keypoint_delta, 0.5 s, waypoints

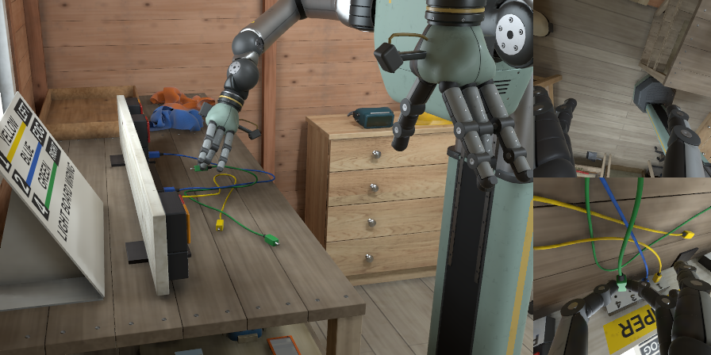R -142 466 1395, -38 80 -46, 33 -35 -88, 7, tips 0 -14 143, 23 80 145, 0 11 145, -23 78 145. L 196 216 682, 0 100 0, -40 0 92, 126, tips 0 76 145, 23 -101 130, 0 -74 147, -23 -101 130. Base. Camera 541, 0 34 94, 100 -1 0

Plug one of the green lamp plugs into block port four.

R458519494498497497492502510t500519490i500500500m500469482r500500500 L499500500t500500500i500498498r500498498 B500500500
